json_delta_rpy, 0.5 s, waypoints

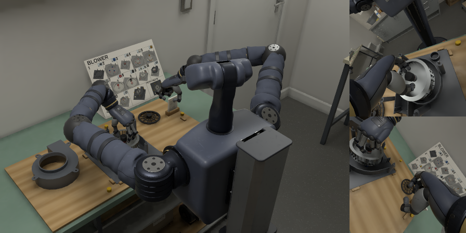R 543 -196 184, 0 0 -100, 83 56 0, 18, tips 17 23 106, 17 70 108, 6 43 74, -10 40 66, -21 39 60. L 527 55 112, 0 0 -100, 89 46 0, 41, tips 15 -19 124, 23 -75 125, 6 -74 125, -10 -42 58, -22 -41 52. Base. Camera -538 648 1050, 64 -52 -57, -62 -79 2

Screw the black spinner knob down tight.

{"right": {"position": {"x": -0.2, "y": 0.2, "z": 0.1}, "rotation": {"roll": 0.0, "pitch": -0.1, "yaw": 0.1}, "grip": 0.20, "thumb": {"thumb_x": -0.4, "thumb_y": 0.0, "thumb_z": 0.6}, "index": {"index_x": 0.0, "index_y": 0.1, "index_z": 0.0}, "middle": {"middle_x": 0.0, "middle_y": 0.0, "middle_z": 0.1}, "ring": {"ring_x": -0.2, "ring_y": -0.2, "ring_z": -0.6}, "little": {"little_x": 0.0, "little_y": -0.2, "little_z": -0.4}}, "left": {"position": {"x": -0.5, "y": 1.5, "z": 0.2}, "rotation": {"roll": -0.6, "pitch": -0.1, "yaw": 59.5}, "grip": 0.50, "thumb": {"thumb_x": 0.1, "thumb_y": 3.7, "thumb_z": -0.1}, "index": {"index_x": 0.0, "index_y": -3.0, "index_z": 0.0}, "middle": {"middle_x": 0.0, "middle_y": -3.8, "middle_z": -0.1}, "ring": {"ring_x": 0.0, "ring_y": 0.7, "ring_z": 5.5}, "little": {"little_x": 1.1, "little_y": 1.3, "little_z": 7.2}}}
